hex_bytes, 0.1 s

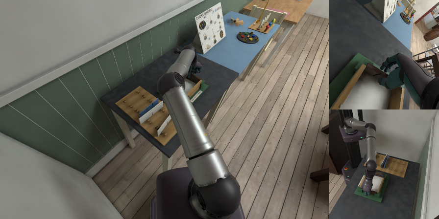R 179 662 769, -6 99 -8, 65 10 75, 25, tips 15 26 125, 24 66 125, 6 66 125, -10 41 62, -22 40 55. Camera 731, 0 81 58, 100 0 0

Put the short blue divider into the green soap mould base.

8057E67737F68057F1BF48008008008008008008008008008008008007FD7FF810
